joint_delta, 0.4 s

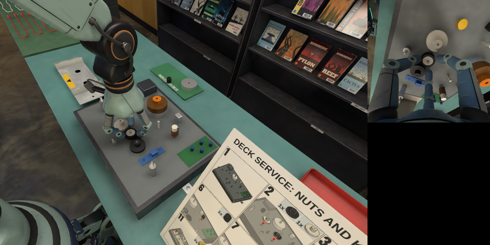R joints -8 -6 135 -2 39 14, 286 39 879, 2 0 -100, 100 -8 2, 36, tips 0 -26 146, 22 13 146, -22 13 146. Torso joints 155. Base. Camera 138 -286 1295, 49 45 -75, 72 -69 6

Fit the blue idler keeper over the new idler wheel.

R502473482499548498493t500503499i496498499m502499499 B500500500
